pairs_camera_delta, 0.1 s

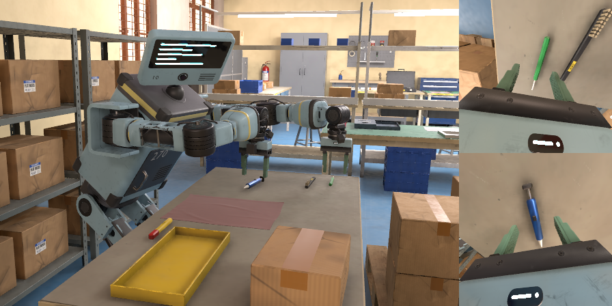R 92 72 1722, -1 98 20, 89 10 -44, 72. L 398 63 1780, -1 98 20, -96 -7 27, 63. Base. Camera 449, 1 -98 -19

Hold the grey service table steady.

R: position x=+0 y=+0 z=+0 rotation rx=+0.2 ry=+0.1 rz=-0.1 | L: position x=+0 y=+0 z=+0 | base forward=+0 left=+0 turn_left=+0.0
